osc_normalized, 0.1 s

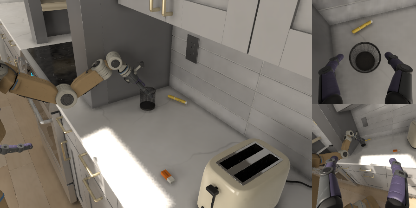R 334 -26 320, 36 90 -25, 83 -43 -35, 126, tips 0 -74 146, 0 74 147. L 547 651 102, 57 34 -74, 52 -86 0, 106, tips 0 61 146, 0 -61 147. Camera 797 -495 741, -15 84 -53, 98 19 3

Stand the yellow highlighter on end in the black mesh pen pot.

[0.000, 0.000, 0.000, 0.000, 0.000, 0.000, -1.00, 0.000, 0.000, 0.000, 0.000, 0.000, 0.000, 0.002, 0.000, -0.040, 0.000, 0.000, 0.000, -0.68, 0.000, 0.000, 0.000, 0.000, 0.000, 0.000]
